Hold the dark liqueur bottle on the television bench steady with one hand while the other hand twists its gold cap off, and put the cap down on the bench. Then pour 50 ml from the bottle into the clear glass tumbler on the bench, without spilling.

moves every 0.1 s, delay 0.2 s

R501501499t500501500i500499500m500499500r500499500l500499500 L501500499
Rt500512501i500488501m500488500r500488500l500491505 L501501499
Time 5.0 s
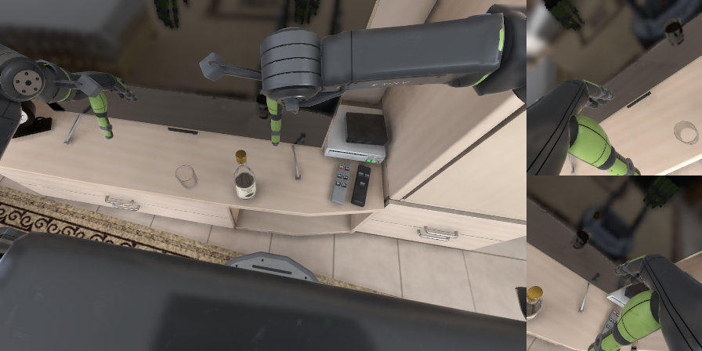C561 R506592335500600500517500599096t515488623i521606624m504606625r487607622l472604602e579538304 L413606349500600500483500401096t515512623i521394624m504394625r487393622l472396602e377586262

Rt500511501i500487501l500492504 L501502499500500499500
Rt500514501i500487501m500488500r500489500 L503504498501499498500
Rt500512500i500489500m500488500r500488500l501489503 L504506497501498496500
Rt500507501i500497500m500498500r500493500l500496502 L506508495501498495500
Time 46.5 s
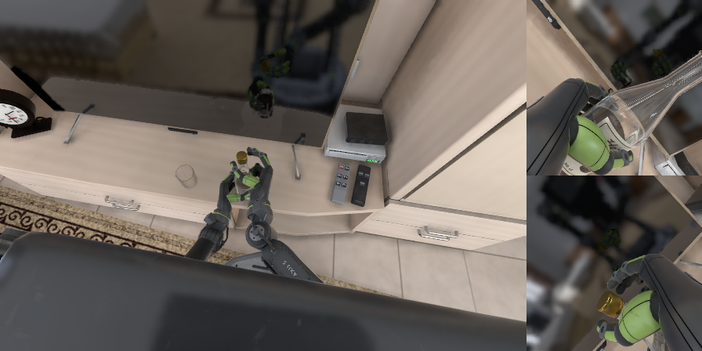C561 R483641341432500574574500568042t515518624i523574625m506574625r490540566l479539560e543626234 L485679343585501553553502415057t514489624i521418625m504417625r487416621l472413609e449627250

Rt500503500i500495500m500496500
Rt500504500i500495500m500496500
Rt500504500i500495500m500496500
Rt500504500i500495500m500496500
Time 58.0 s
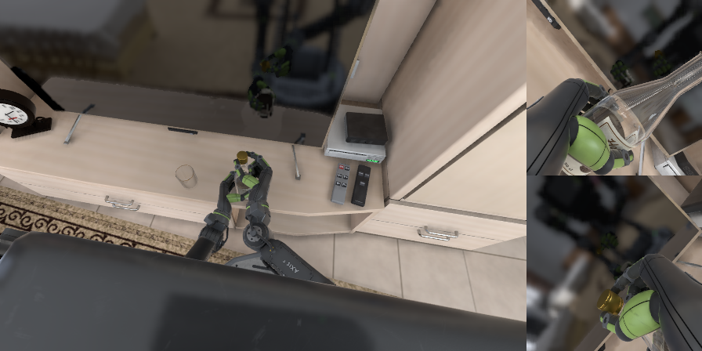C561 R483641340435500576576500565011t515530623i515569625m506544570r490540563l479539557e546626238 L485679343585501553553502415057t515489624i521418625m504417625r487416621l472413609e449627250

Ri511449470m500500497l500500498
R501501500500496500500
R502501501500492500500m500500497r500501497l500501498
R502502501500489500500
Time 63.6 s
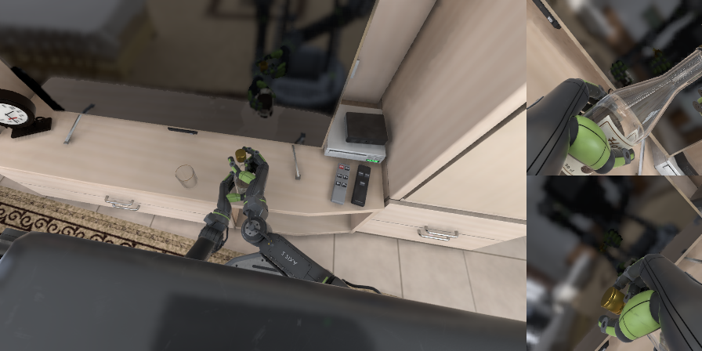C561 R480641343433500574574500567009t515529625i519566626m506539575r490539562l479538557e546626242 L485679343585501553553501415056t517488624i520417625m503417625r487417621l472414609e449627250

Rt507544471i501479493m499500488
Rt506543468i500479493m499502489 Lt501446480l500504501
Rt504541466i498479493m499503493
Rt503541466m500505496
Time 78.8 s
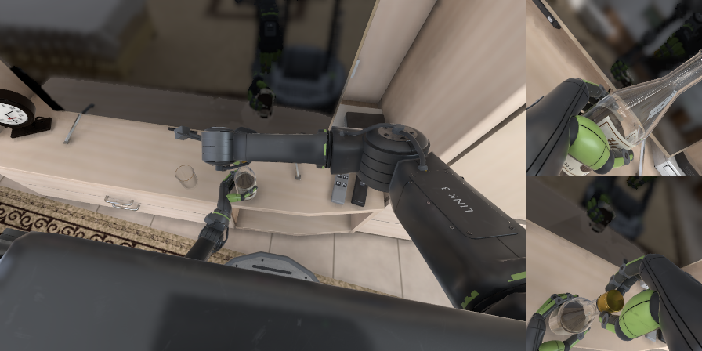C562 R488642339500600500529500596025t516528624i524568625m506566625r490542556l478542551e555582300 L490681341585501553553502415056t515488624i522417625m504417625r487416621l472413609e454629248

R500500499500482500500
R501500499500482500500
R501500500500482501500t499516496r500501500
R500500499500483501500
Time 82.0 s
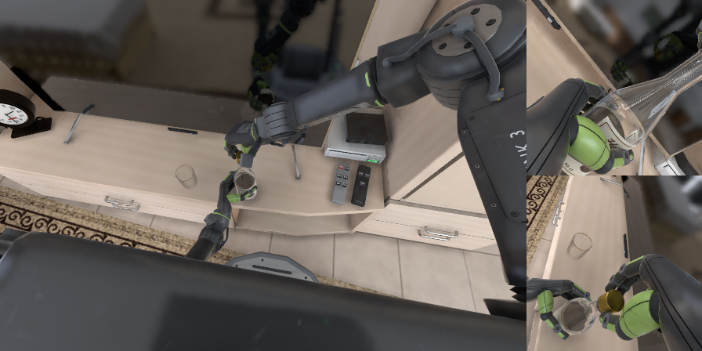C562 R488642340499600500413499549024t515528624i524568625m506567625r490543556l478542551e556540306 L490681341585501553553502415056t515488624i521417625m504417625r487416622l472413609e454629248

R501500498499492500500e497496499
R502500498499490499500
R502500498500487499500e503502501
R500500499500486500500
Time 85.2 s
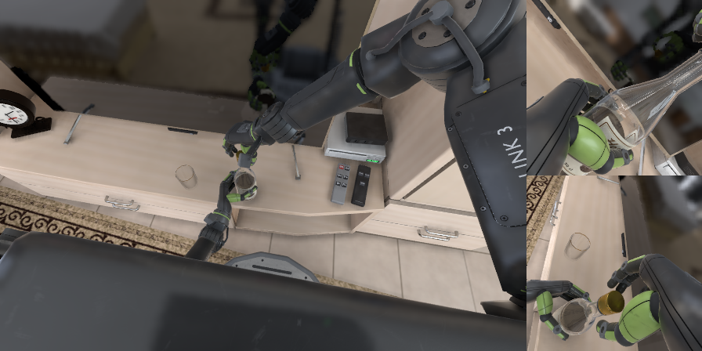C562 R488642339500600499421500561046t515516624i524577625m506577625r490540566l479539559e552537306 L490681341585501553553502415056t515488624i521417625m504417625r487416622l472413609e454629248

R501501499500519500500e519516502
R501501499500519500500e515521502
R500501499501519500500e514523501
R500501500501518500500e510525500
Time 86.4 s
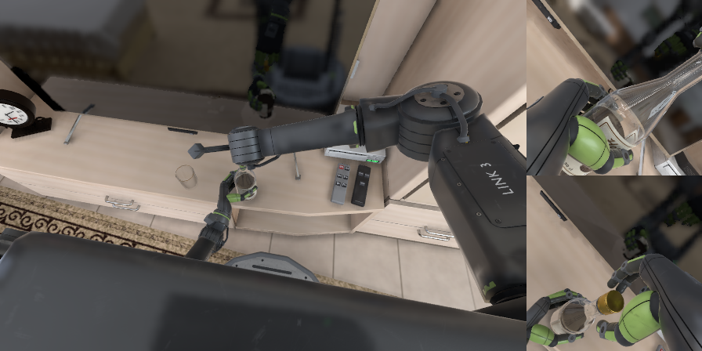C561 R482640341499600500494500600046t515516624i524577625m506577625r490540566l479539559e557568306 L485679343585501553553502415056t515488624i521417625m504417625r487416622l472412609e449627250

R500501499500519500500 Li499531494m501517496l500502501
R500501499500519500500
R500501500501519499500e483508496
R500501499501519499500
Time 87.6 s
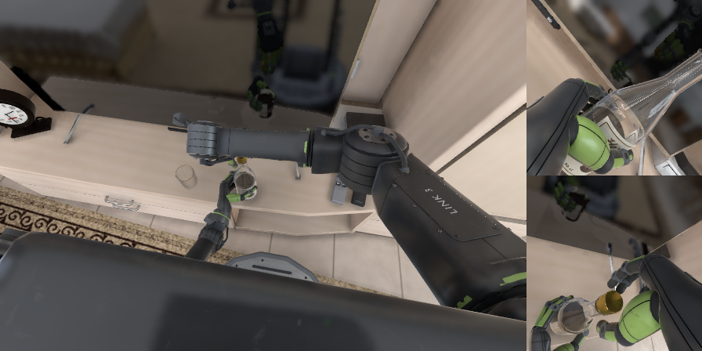C561 R482640341499600500563500578046t515516624i524577625m506577625r490540566l479539559e540580301 L485679343585501553553502415056t515488624i520417625m504417625r487416622l471410609e449627250

hold
hold
hold
Rt500509500i500492500m500492500 Ll500503501
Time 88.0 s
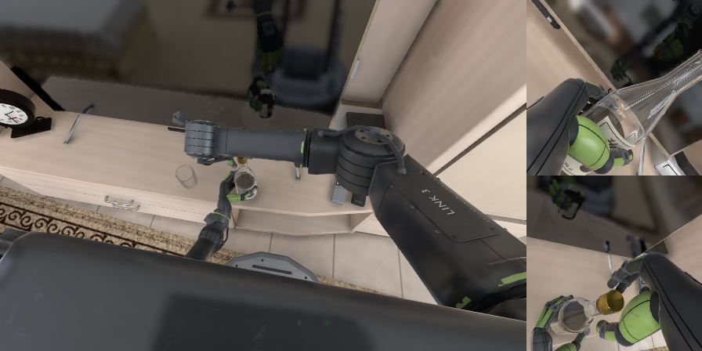C561 R482640341500600500564501576046t515516624i524577625m506577625r490540566l479539559e539580300 L485679343585501553553502415056t515488624i520417625m504417625r487416622l473411609e449627250

Rt500512500i500488500m500488500
Rt500508500i500492500m500492500
Rt501505499m500498499r500501499
Rt501509498i499496499m500497499r500500497l500500498
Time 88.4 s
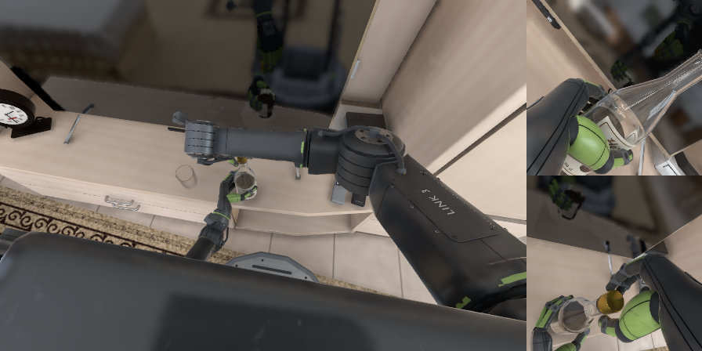C561 R482640341500600500564500577028t515525624i524568626m506567625r490540566l479539559e539580300 L485679343585501553553502415056t515488624i520417625m504417625r487416622l472410609e449627250

Rt501510498m500497499l501500497
Rt500507498m500498499r500500497
Rt500508498i499495499m500497499r500500497l501501498
Rr500500497l501500498
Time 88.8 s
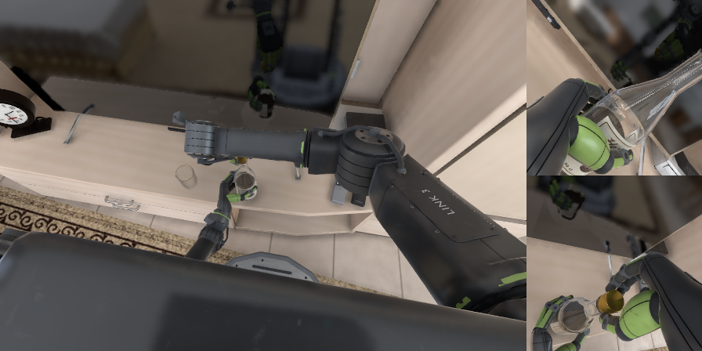C561 R482640341500600500564500577026t515527624i524568626m506567625r490540563l479539557e539580300 L485679343585501553553502415056t515488624i520417625m504417625r487416622l472410609e449627250

Rt501510498i499493498m500495499r500500497l500500498
Rr500500497l500500498
Rl500500498
Rr500501498l500501498e499486506
Re498475510
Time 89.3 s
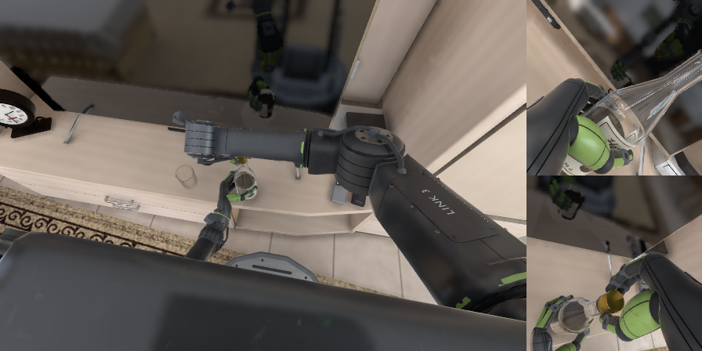C561 R482640341500600500564500577025t515527624i523567625m507566625r491540559l479540554e539580300 L485679343585501553553502415056t515488624i520417625m504417625r487416622l472410609e449627250

Re496471510
Ri500494499r499501499l500501499e494471508
Re493473506
R501500500500498500500
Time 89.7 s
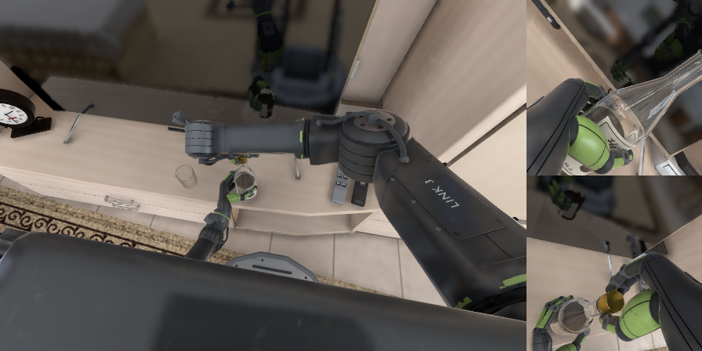C561 R482639341500600500564500577025t515527624i523567625m507566625r491541558l479541552e537569304 L485679343585501553553502415056t515488624i520417625m504417625r487416622l472410609e449627250

R501500500500496500500r500501499
R501500500500493500500
R500500500500490500500
R501500500500486500500
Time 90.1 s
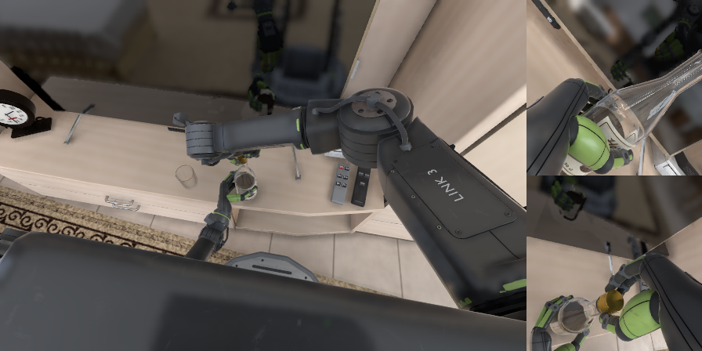C561 R482640341500600500561500579025t516527624i524567625m507566625r490542557l478542551e537566305 L485679343585501553553502415056t515488624i520417625m504417625r487416622l472410609e449627250

R501500499500483500500
R501500499500481500500
R500500500500481501500
R500500500500481501500
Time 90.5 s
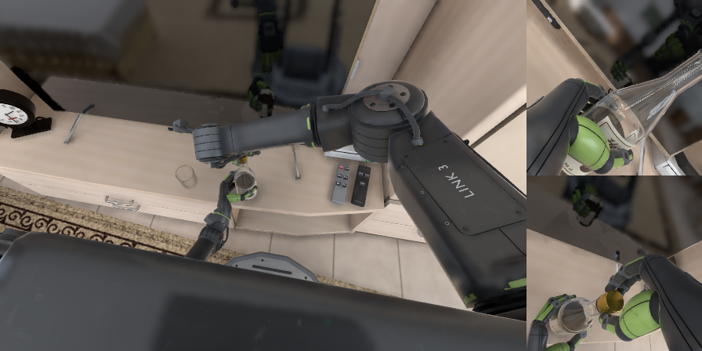C561 R483640341500600500543500590025t516527624i524567626m507566625r490542556l478542551e543563306 L485679343585501553553502415056t515488624i520417625m504417625r487416622l472410609e449627250

R500500499500481500500
R501500499501481500500
R501500499500481500500
R501500500500481500500
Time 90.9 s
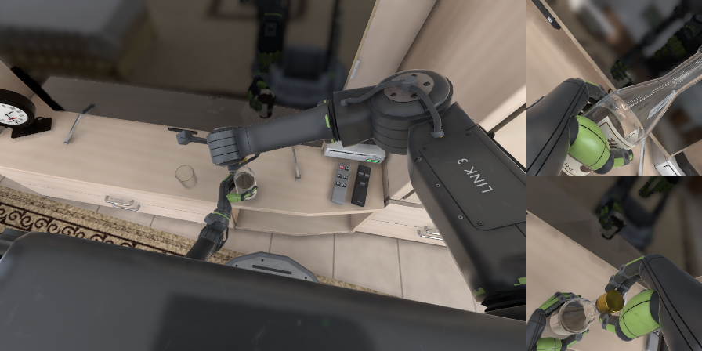C561 R482640341500600500516500599025t516527624i524567626m507566625r490542556l478542551e549560308 L485679343585501553553502415056t515488624i520417625m504417625r487416622l472410609e449627250

R500500500500481501500t499510497r500501499
R500500499500481501500
R500500499500481500500
R500500499500480500500
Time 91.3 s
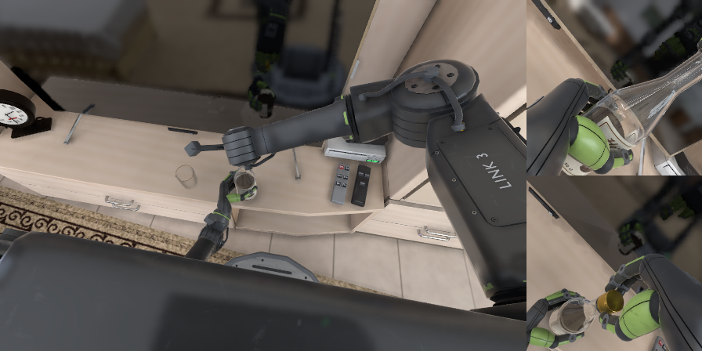C561 R482640341500600500487500599025t515527624i524567626m507566625r490543556l478542551e555557308 L485679343585501553553502415056t515488624i520417625m504417625r487416622l472410609e449627250

R501500500500481501500
R501500500500481501500
R501500499500481500500
R500500499500481500500
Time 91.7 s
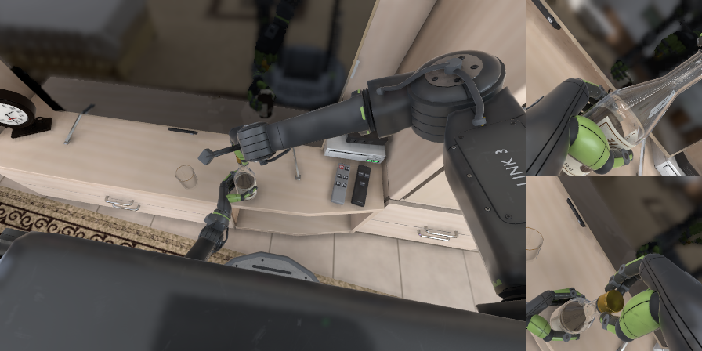C561 R483640341500600500460500592025t515527624i524567626m507566625r490543556l478542551e559554308 L485679343585501553553502415056t515488624i520417625m504417625r487416622l472410609e449627250

R500500499500481500500 Lt502447481i501531494l501502501
R501500499500481501500
R501500499500481501500
R501501499500481500500
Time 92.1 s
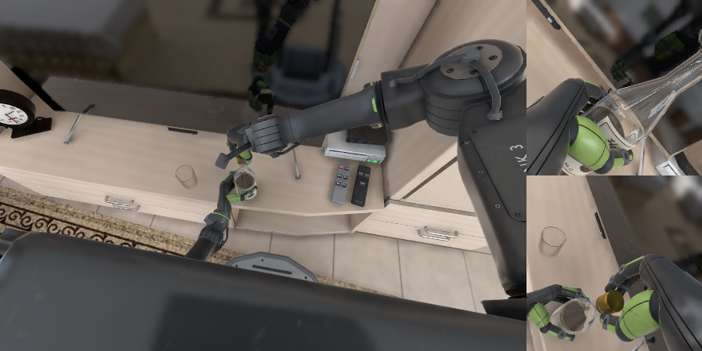C561 R482640341500600500435500576025t515527624i524567626m507566625r490543556l478542551e561550308 L485679343585501553553502415056t515488624i522417625m504417625r487416622l472410609e449627250

R500501499500482500500
R500501500500487500500t502510498m499495498
R500500500500491500500
R500500499499493500500
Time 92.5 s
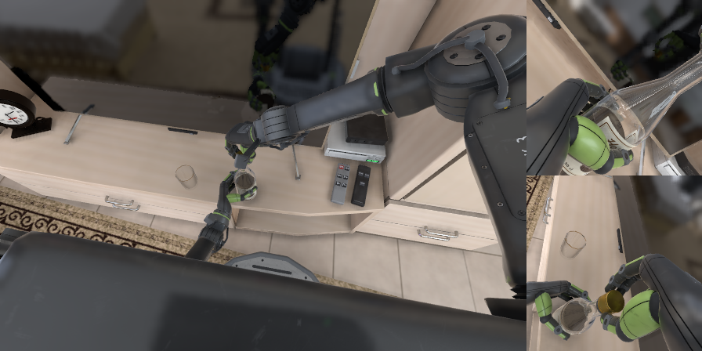C562 R488642339500600500417500556025t514527624i524567625m507566625r490543556l478542551e562545307 L490681341585501553553502415057t515489624i522417625m504417625r487416622l473410609e454629248

R500500500500494500500e476479497
R499499501501494501500
R500500499500493501500e487489497
R500500498500492500500e497496499
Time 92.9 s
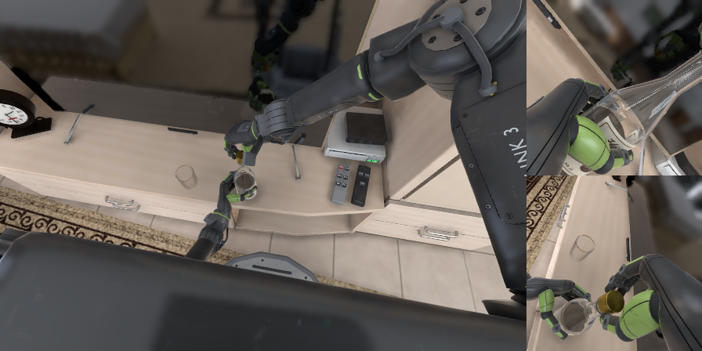C562 R488642340500600500412500548025t514527624i524567625m506566624r490543556l478542551e552538306 L490681341585501553553501415057t515489624i522417625m504417625r487416622l473410609e454630248

R502501498499491499500e503500500
R502501498499490499500
R503501499500490499500 Lt503446480m500517496
R502501500500490500500
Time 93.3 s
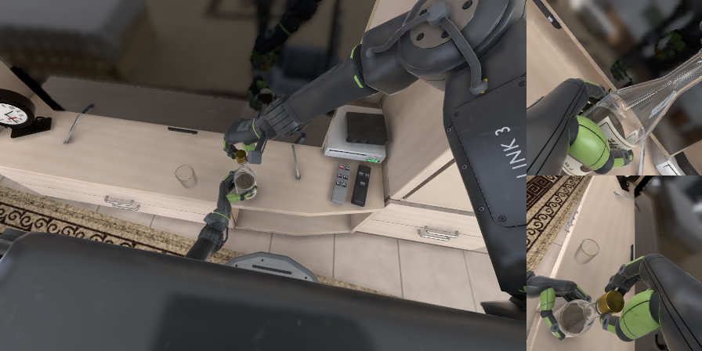C561 R482639341499600500407500538025t514527624i524567625m506566624r490543556l478542551e547535307 L485679343585501553553501415057t515489624i522417625m504417625r487416622l473410609e449627249

R501500499500490500500
R500500499500493500500
R500500499500495500500
hold
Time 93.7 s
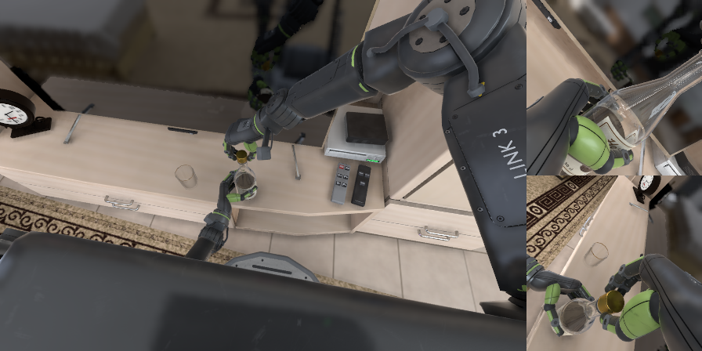C562 R488641339500600499403500524025t514527624i524567625m506566624r490543556l478542551e552539306 L490681341585501553553502415056t515489624i522417625m504417625r487416622l473410609e454629248

hold
hold
R500499499
R500498499
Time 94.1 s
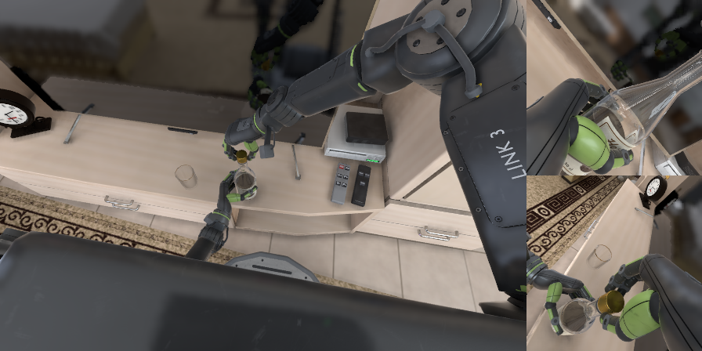C562 R488641339500600499402500521025t514527624i524567625m506566624r490543556l478542551e552539306 L490681341585501553553502415056t515489624i522417625m504417625r487416622l473410609e454629248

R500497499
R500497500
R501496500
R501495500
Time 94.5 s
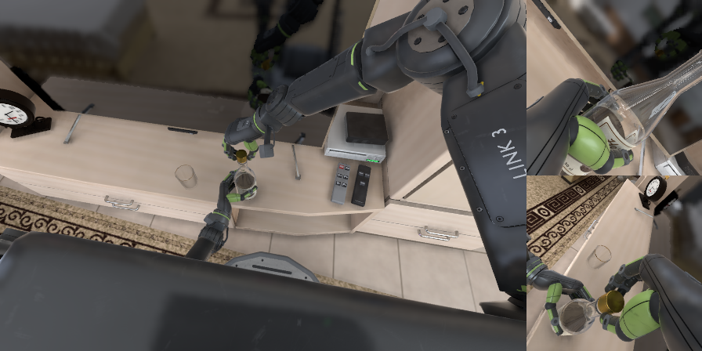C562 R488640339500600499402500521025t514527624i524567625m506566624r490543556l478542551e552538306 L490681341585501553553502415056t515489624i522417625m504417625r487416622l473410609e454629248

R501494499
R500493499
R500492499
R500491499
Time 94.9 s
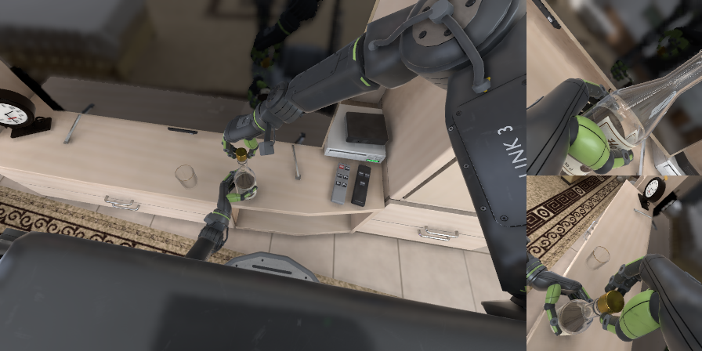C562 R488637339500600499402500521025t514527624i524567625m506566624r490543556l478542551e552535305 L490681341585501553553502415056t515489624i522417625m504417625r487416622l473410609e454629248

R500491499
R501491500
R502492500500501500500
R503494500500502500500
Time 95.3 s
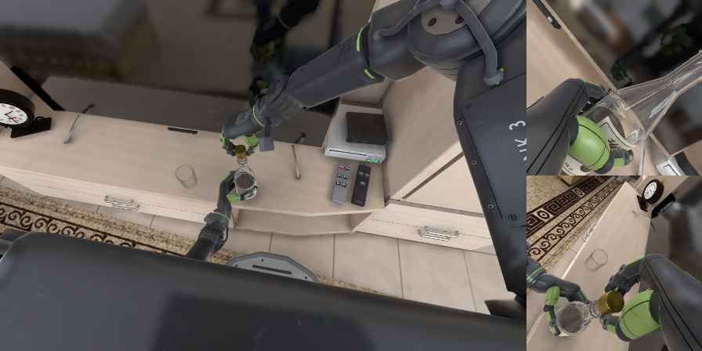C562 R488633339500600499402500521025t515527624i524567625m506566624r490543556l478542551e552532305 L490681341585501553553502415056t515489624i522417625m504417625r487416622l473410609e454629248

R504494499501503500500
R506493499500505500500t502510498i498494498
R509493498500507500500
R511493498500508500500
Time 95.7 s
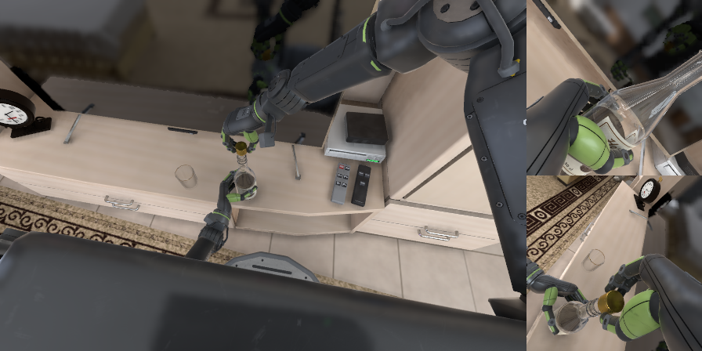C562 R489630339500600500403500524025t515527624i524567625m506566624r490543556l478542551e553528304 L490681341585501553553501415056t515489624i522417625m504417625r487416622l473410609e454629248

R513495497500509500500
R515496498500510500500
R516498498500510500500
R516500498500511500500
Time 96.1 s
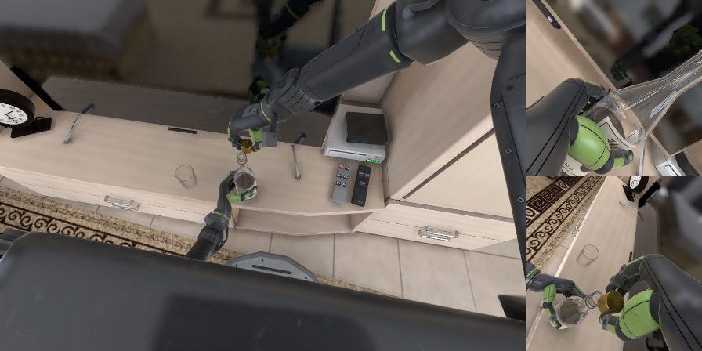C562 R494627339500600499407500536025t515527624i523567625m506565624r490543556l478542551e558524303 L490681341585501553553502415056t515489624i522417625m504417625r487416622l473410609e454629248

R517503497500511500500 Lt504446480i498531494r501508498l499503501
R518505497500510500500
R518508497500510500500t500511498m501496499
R517510497500510500500e521507500
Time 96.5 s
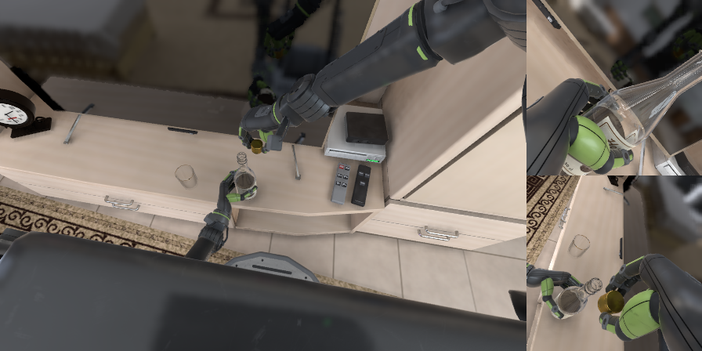C562 R501628338500600499414500551025t515527624i523567625m506565624r490543556l478542551e564523302 L490681341585501553553502415056t515488624i521417625m504417625r487416621l472410609e454629248

R517513498500510500500e523513501
R517515498500510499500e524518501
R515518498501510500500e525522500
R515521497501510500500e526526499
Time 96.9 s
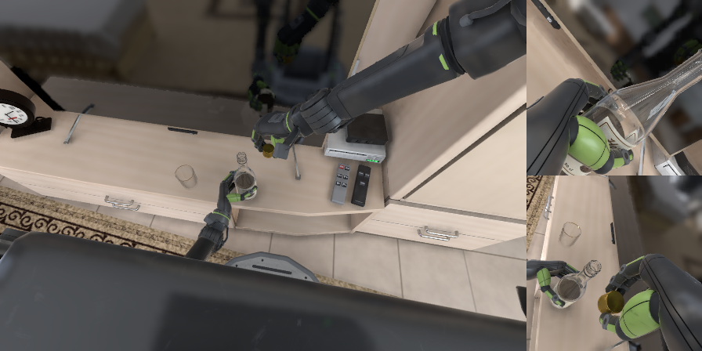C562 R508632338500600499423500563025t515527624i523567625m507566625r490543556l478542551e574530303 L490681341585501553553502415056t515488624i521417625m504417625r487416621l472410609e454629248

R514523498500509500500e525531498
R512525498500507500500e523534497
R510528498500505500500e519537496
R509530499501504500500e519539493
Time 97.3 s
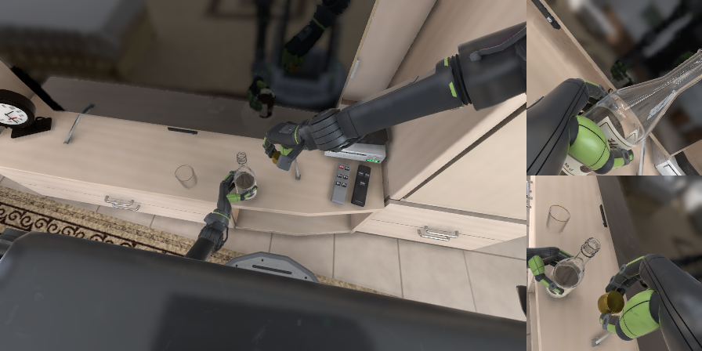C562 R514641337500600499432500573025t515527624i523567625m507566625r490543556l478542551e584544302 L490681341585501553553502415056t515488624i521417625m504417625r487416621l472410609e454629248

R508533499e517541491
R507534499500501500500e514542489
R505536499e511542487
R505537499e507542486
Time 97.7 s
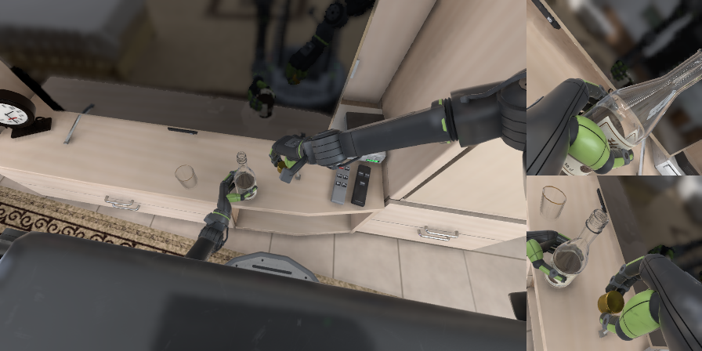C562 R518654336500600500436500576025t515527624i523567625m507566625r490543556l478542551e591562299 L490681341585501553553502415056t515488624i521417625m504417625r487416621l472410609e454629248

R504539499t501512497m500495498e503541485
R503539500i500494499e499539485 Ll501502501
R501538500t501513496i500493498
R500536499t501515496i499492498m500493498
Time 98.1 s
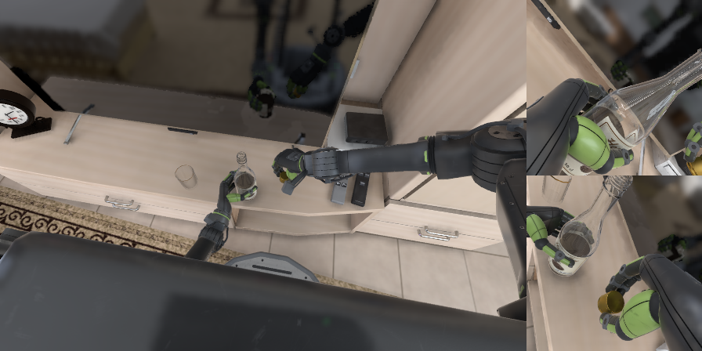C562 R520670336500600499436501577025t515527624i523567625m507566624r490543556l478542551e591580293 L490681341585501553553502415056t515488624i521417625m503417625r487416621l472410609e454629248

R500533499t501515496m499493497e492527488
R500530499
R500526500t501514496
R499521501t501512497i499493498m500495498
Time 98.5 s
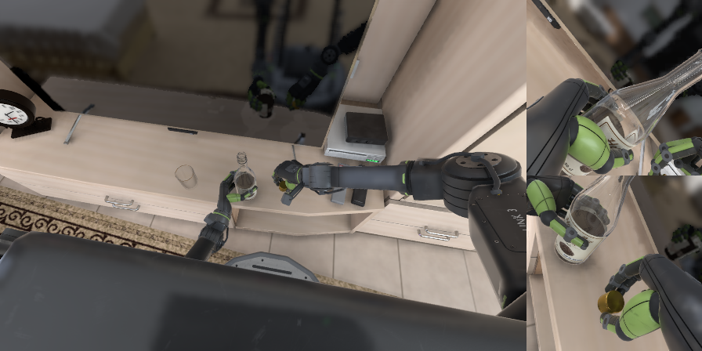C562 R520685336500600499436501577024t514527624i524567625m506566624r490543556l478542551e587592288 L490681341585501553553502415056t515488624i521417625m503417625r487416621l472411609e454629248

R499517500t501510498i499494499m500496499e494513493
R500514500e497512492
R500510499e498507495
R500506500
